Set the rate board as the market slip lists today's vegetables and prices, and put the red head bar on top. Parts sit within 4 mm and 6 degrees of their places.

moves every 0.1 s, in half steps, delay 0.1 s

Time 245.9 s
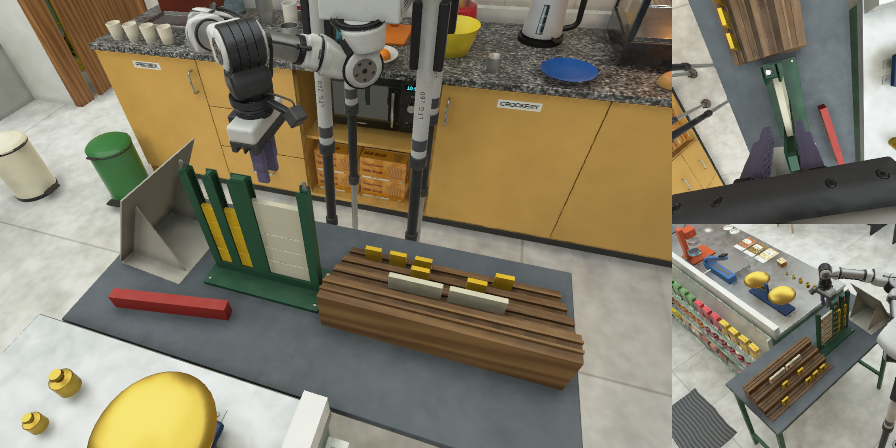C545 R461615399500600500466500406026e428581480

hold
hold
R504496499
R509492497
R521488493
R530486490
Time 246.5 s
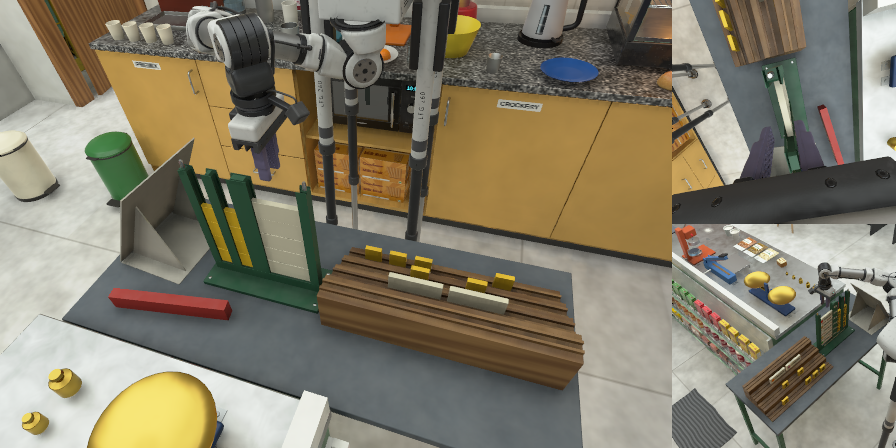C545 R462614399500600500466500406026e429580479

R544486485
R556488483
R569492481
R581496477
R589500476
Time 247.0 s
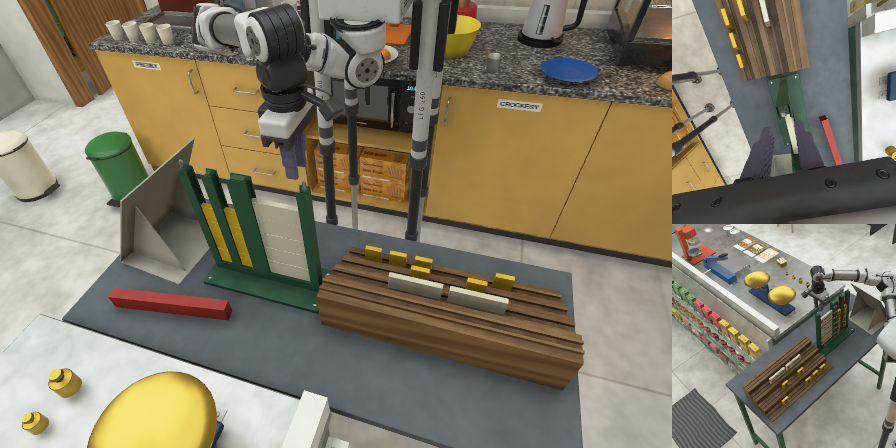C545 R477611394500600500466500406026e433577472

R592504477
R586512479
R579522484
R572532488
R568540494
